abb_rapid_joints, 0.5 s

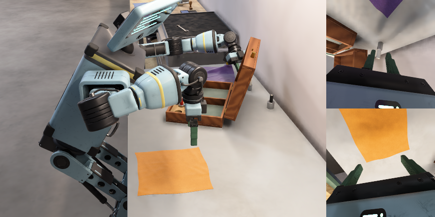R joints 31 108 19 115 114 -97 29, 387 -440 163, 0 0 -100, 0 100 0, 110. L joints 114 38 -67 50 112 -75 -61, 718 271 71, 27 -67 -70, 93 37 0, 30. Torso joints 325. Base. Camera 302 -1460 794, -1 88 -47, 100 -1 -4
T_ROB_R: MoveAbsJ [30.8,108.3,19.0,114.5,113.9,-97.2,29.4], vmax, fine, tool0;
T_ROB_R: g_MoveTo 110.0;
T_ROB_L: MoveAbsJ [113.9,37.5,-67.0,50.0,112.5,-74.7,-60.5], vmax, fine, tool0;
T_ROB_L: g_MoveTo 29.9;
Set_torso [325.0];
Set_base [0.0,0.0,0.0];

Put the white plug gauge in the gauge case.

T_ROB_L: MoveAbsJ [113.5,34.2,-67.0,48.4,111.1,-73.0,-59.7], vmax, fine, tool0;
